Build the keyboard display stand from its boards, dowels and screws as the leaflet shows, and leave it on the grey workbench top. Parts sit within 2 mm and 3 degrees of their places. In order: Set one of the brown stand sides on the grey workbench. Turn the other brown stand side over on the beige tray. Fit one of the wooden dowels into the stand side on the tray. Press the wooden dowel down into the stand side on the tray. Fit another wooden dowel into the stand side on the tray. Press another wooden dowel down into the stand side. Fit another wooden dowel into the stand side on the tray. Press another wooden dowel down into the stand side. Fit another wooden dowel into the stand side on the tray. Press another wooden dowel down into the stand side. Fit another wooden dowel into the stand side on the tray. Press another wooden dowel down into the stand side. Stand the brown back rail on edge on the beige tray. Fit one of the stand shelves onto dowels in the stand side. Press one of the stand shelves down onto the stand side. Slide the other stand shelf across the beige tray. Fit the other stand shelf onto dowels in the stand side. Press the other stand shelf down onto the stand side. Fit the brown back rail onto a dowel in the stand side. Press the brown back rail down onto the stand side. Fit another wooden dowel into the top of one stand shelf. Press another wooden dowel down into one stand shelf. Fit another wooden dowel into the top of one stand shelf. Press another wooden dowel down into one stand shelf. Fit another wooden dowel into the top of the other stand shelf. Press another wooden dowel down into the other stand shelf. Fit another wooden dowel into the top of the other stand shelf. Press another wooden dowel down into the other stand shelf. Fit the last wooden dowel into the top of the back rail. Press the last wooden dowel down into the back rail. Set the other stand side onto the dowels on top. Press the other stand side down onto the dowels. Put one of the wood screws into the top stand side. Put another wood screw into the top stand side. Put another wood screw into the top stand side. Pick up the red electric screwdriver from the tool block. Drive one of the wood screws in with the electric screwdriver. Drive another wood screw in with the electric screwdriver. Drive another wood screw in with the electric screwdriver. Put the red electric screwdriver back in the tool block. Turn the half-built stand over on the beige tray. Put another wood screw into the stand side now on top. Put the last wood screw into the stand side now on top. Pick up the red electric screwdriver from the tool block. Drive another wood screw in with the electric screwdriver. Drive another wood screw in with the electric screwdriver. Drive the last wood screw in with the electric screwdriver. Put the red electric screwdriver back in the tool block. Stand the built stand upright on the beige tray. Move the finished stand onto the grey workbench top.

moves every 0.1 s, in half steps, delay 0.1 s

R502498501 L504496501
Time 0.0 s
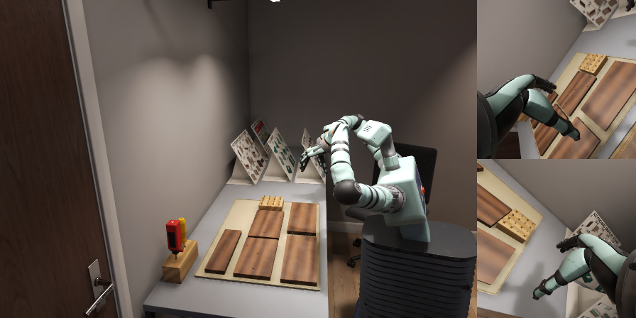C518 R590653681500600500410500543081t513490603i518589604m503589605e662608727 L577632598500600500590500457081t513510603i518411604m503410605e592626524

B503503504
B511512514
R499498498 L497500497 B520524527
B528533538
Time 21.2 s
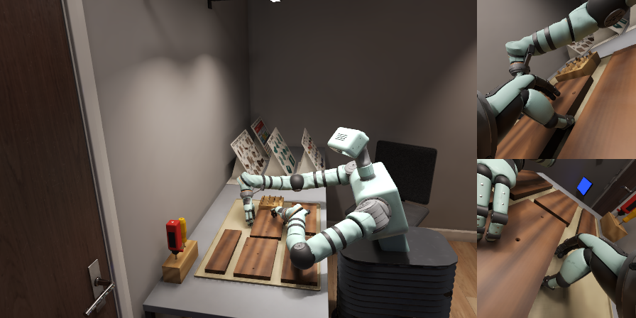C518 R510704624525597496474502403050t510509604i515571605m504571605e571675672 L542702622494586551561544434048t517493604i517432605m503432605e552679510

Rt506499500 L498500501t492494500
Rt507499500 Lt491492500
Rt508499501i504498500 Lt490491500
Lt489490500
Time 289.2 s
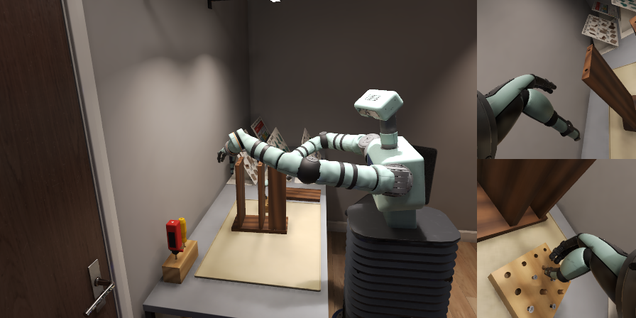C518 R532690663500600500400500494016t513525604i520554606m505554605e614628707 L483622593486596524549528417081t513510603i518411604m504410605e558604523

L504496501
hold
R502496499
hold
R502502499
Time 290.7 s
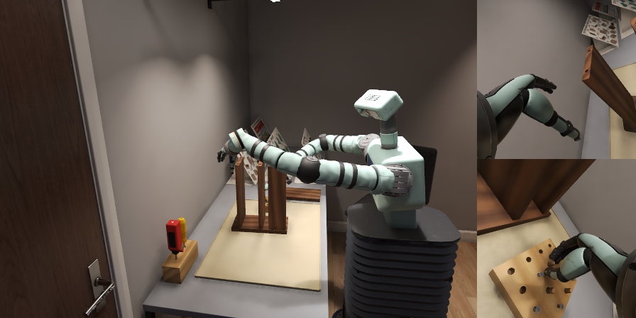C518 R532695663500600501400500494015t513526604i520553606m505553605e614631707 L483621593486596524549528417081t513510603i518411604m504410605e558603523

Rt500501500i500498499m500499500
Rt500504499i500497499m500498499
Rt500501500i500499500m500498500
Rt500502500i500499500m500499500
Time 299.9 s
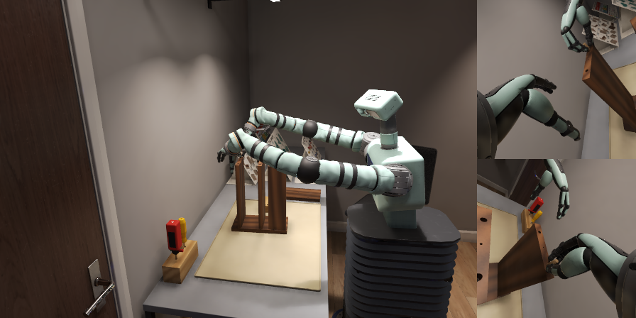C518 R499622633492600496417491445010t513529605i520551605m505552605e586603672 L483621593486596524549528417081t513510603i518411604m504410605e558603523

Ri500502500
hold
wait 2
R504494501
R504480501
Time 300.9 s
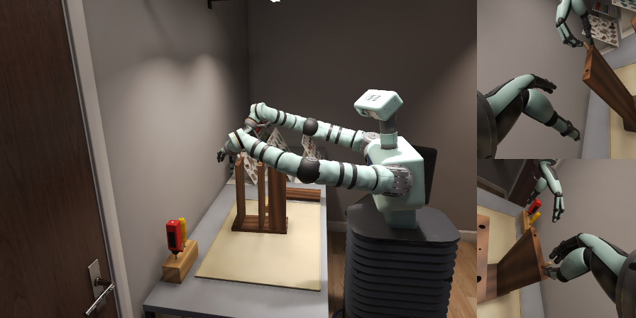C518 R500616634493600496415492447017t513525605i520554605m505554605e587600672 L483621593486596524549528417081t513510603i518411604m504410605e558603523

R554552545501522496500
R552574544501518496500
R549580539499514496500
R548584537499514496500
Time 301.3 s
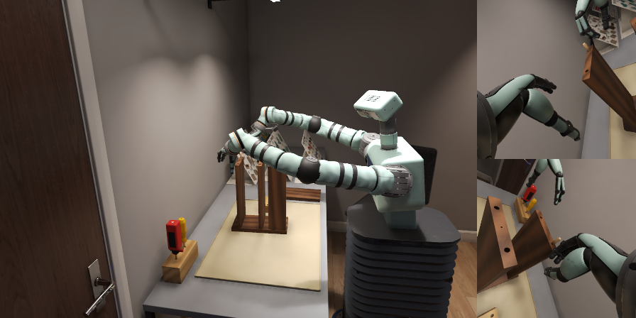C518 R510625643494600498408494462017t513525605i520554605m505554605e596601689 L483621593486596524549528417081t513510603i518411604m504410605e558604523

R544584534501512496500
R542586533501512496500
R542586533501512496500 L507496506502498501500
R542584535501512496500 L517492540502486501500
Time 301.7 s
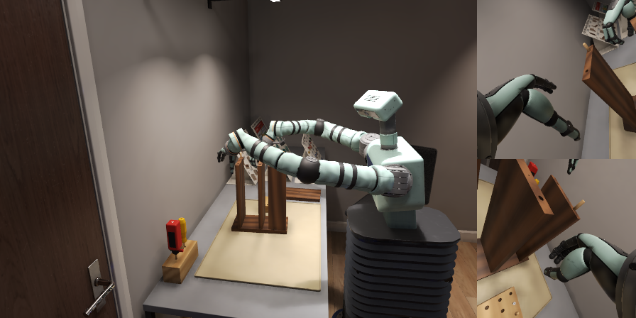C518 R521647652496600499404496473017t513525605i520554605m505554605e607610702 L483621593486596524549528417081t513510603i518411604m504410605e558604523

R542586535501510496500 L528486577501472502500
R542586535501510498500 L533484595501468502500
R542584535501512498500 L534484597501466502500e513456562
R542584533501512496500 L534484597501466502500e516456580
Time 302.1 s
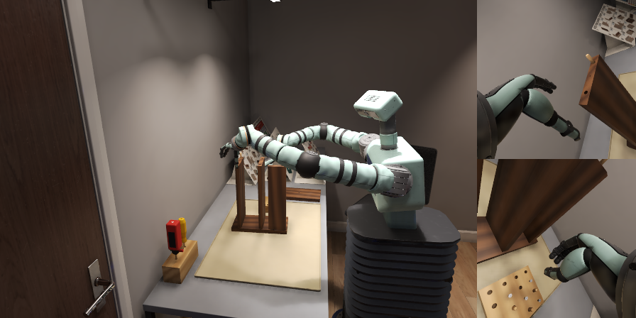C518 R529664659498600500402498480017t513524605i520554605m505554605e613616707 L487619608481596522562529427081t513510603i518411604m504410605e559599528

R544584534501512498500 L532482597503466503500e523464592
R544584534501514498500 L531484594503466503500e528476604
R541574531501514496500 L531484588501468502500e536488606
R526544518501508498500 L520488554501480502500
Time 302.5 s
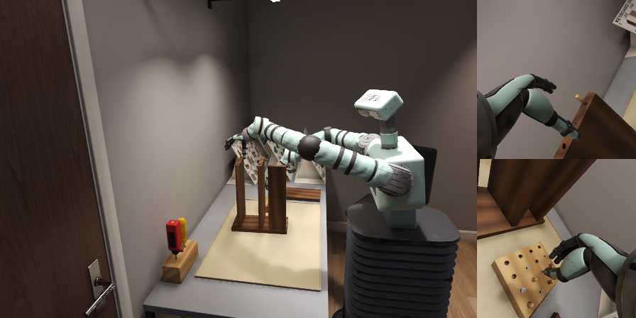C518 R538684667499600500401499490017t513524605i520554605m505554605e621623712 L494617629475595518578531446081t513510603i518411604m504410605e564590547

R509512505 L508492515
hold
hold
hold
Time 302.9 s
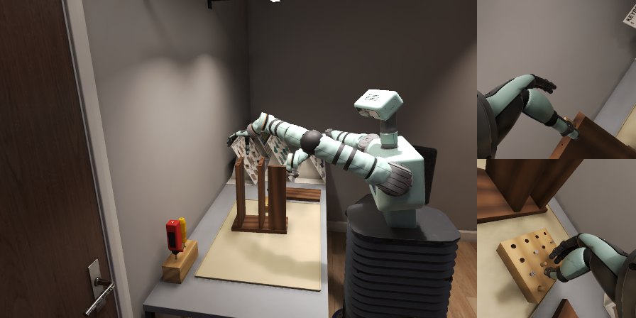C518 R541690670500600500400500493017t513524605i520554605m505554605e623625713 L496615636473595516582532453081t513510603i518411604m504410605e567589555

hold
L504526499
L505554497
R501496496 L502562494
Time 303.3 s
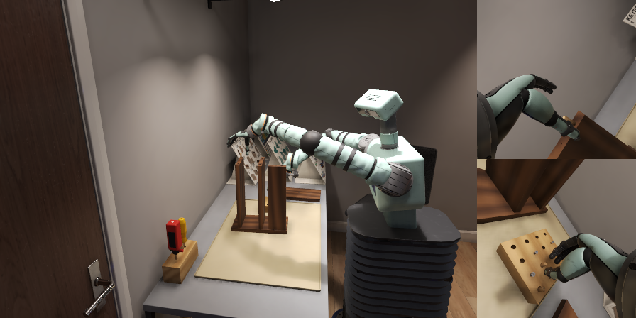C518 R541690670500600500400500493017t513524605i520554605m505554605e623625713 L496618637473595516582532453081t513510603i518411604m504410605e566590555

L502562494498500499500
L503558497
L502550499e496520507
L502538499
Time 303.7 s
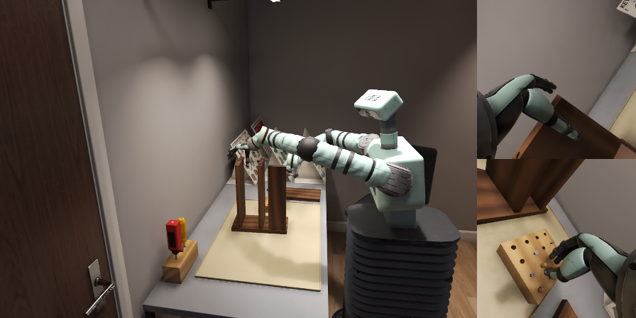C518 R541690670500600500400500493017t513524605i520554605m505554605e623625713 L495632636473595515582531453081t513510603i518411604m504410605e564595553

L503526497
L503528497
R501500498 L500534500
R499512498 L498536501
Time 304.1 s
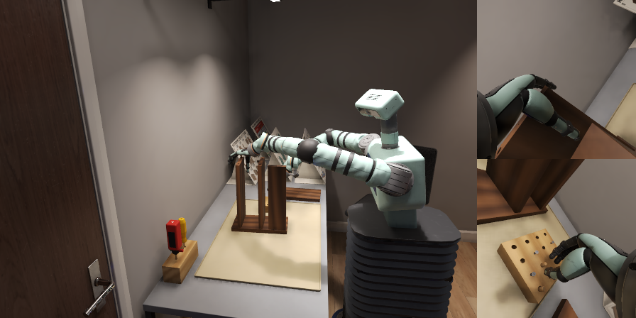C518 R542690670500600500400500493017t513524605i520554605m505554605e623625713 L496638636473595515582531453081t513510603i518411604m504410605e564597554

R497522495500502500500 L496536501
R497522495 L496538501
R497518497 L494538500
L494536500
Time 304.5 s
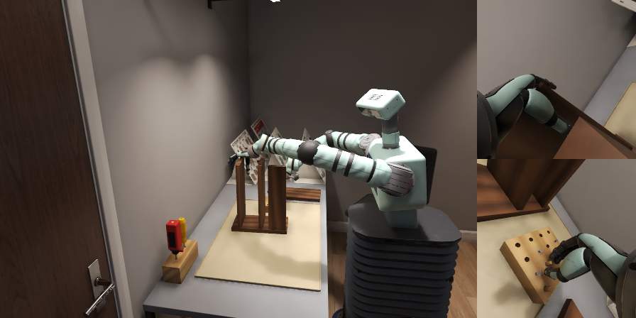C518 R542694669500600500400500494017t513524605i520554605m505554605e622628712 L496640637474595515583530452081t513510603i518411604m504410605e563599555

hold
hold
hold
R496500499
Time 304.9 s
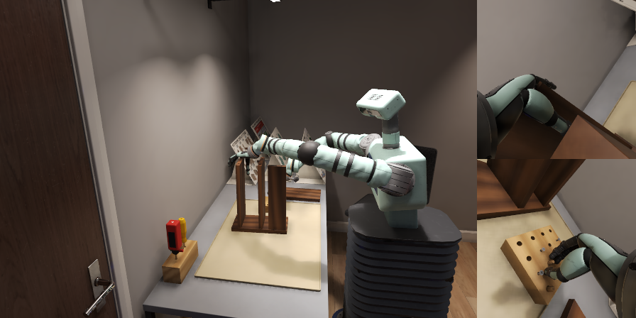C518 R542695669500600500400500494017t513524605i520554605m505554605e622629712 L496641636474595514583530452081t513510603i518411604m504410605e563599555

R494498498
R492498498
hold
hold
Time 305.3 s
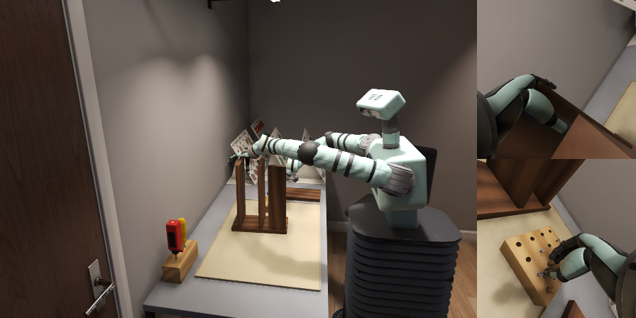C518 R541695669500600500400500494017t513524605i520554605m505554605e621629711 L496641636474595514583530452081t513510603i518411604m504410605e563599555

hold
Rt500503500i500498500m500498500
Rt500506500i500495500m500495500
Ri500495500
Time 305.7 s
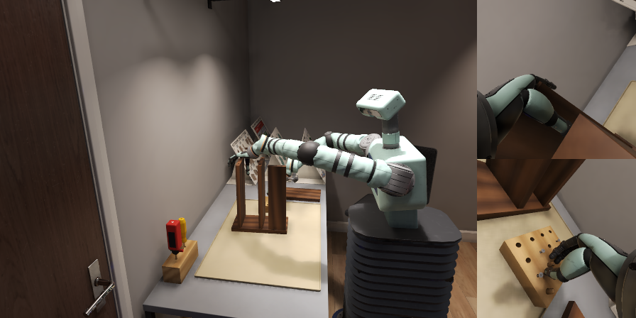C518 R541695669500600500400500494016t513525605i520554605m505554605e621629711 L496641636474595515583530452081t513510603i518411604m504410605e563599555

Rt500505500i500495500m500495500
Rt500503499i500498499m500498499
Rt500501500i500498500m500498500
Rt500502499m500499499
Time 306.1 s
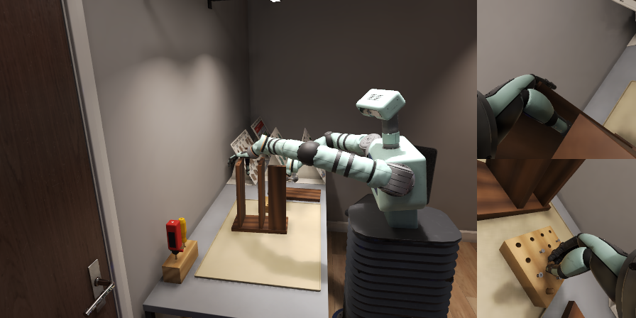C518 R541695669500600500400500494005t513531604i520548605m505548605e621629711 L496641636474595515583530452081t513510603i518411604m504410605e563599555

Rt500506498i499497499m500497499
Rt499500500i500499500m501500500
Rt500503499i500498499m500498499
Rt501504499i500498499
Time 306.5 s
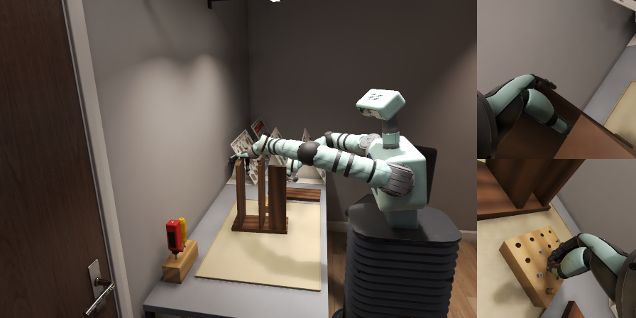C518 R541695669500600500400500494002t513533604i520547605m505547605e622629711 L496641636474595515583530452081t513510603i518411604m504410605e563599555

hold
Rt500503499m500499500
Ri499500500
R498496501 L501520504
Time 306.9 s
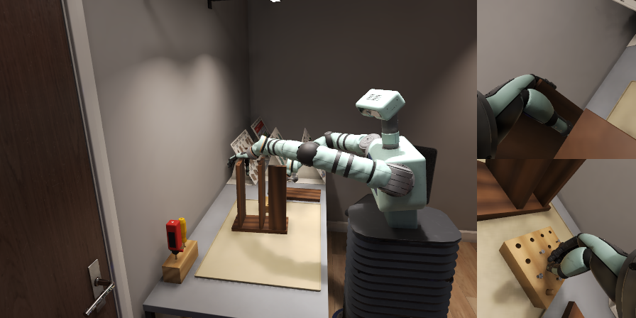C518 R541695669500600500400500494001t513533604i520546604m505546604e622629711 L495641636474595515583530453081t513510603i518411604m504410605e563599555

R498492501 L503502503
R500482500i500499500 L504476501
R502468501t501505499 L506442502
R501452496i500498499m500499499 L506414500
